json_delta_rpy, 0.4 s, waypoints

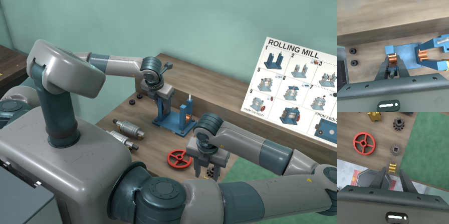R 449 -176 79, 17 3 -98, 16 -99 0, 51. L 686 157 61, 34 0 -94, -1 -100 0, 27. Base. Camera -285 -490 1008, 65 42 -64, 55 -84 1

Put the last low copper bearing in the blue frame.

{"right": {"position": {"x": 0.3, "y": -0.1, "z": -0.3}}, "left": {"position": {"x": -0.2, "y": 0.2, "z": -2.3}, "rotation": {"roll": 0.0, "pitch": 0.1, "yaw": 0.5}, "grip": 0.33}, "base": {"forward": 0.1, "left": 0.1, "turn_left": 0.0}}
